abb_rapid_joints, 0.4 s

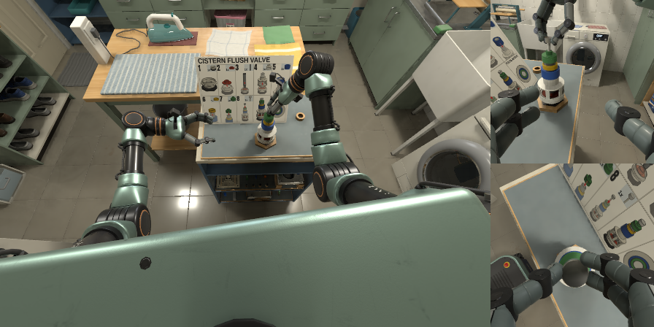R joints 27 5 89 27 -101 39, 598 -182 1097, 23 37 -90, 85 -53 0, 17, tips 0 -17 144, 12 16 145, -12 19 146. L joints 21 5 71 78 -92 2, 535 56 1097, 0 -96 -29, -100 0 0, 67, tips 0 43 146, 12 -41 147, -12 -41 147. Torso joints 919. Base. Camera 116 -9 1659, 43 -6 -90, -15 -99 0
T_ROB_R: MoveAbsJ [27.3,5.0,88.6,27.1,-100.5,38.9], vmax, fine, tool0;
T_ROB_R: g_MoveTo 17.1;
T_ROB_R: Set_thumb [0.0,-16.5,143.7];
T_ROB_R: Set_index [11.5,15.9,145.3];
T_ROB_R: Set_middle [-11.5,19.5,145.6];
T_ROB_L: MoveAbsJ [21.5,5.4,71.1,78.0,-92.2,2.1], vmax, fine, tool0;
T_ROB_L: g_MoveTo 66.7;
T_ROB_L: Set_thumb [0.0,42.7,145.6];
T_ROB_L: Set_index [11.5,-41.2,146.6];
T_ROB_L: Set_middle [-11.5,-41.2,146.6];
Set_torso [918.9];
Set_base [0.0,0.0,0.0];

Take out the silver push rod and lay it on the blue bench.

T_ROB_R: MoveAbsJ [29.2,5.3,90.9,27.8,-104.5,40.7], vmax, fine, tool0;
T_ROB_R: g_MoveTo 2.5;
T_ROB_R: Set_thumb [0.0,6.2,132.3];
T_ROB_R: Set_index [11.5,-3.0,137.2];
T_ROB_R: Set_middle [-11.5,-0.5,137.3];
T_ROB_L: g_MoveTo 66.5;
T_ROB_L: Set_thumb [0.0,42.5,145.6];
T_ROB_L: Set_index [11.5,-40.7,146.8];
T_ROB_L: Set_middle [-11.5,-40.7,146.8];
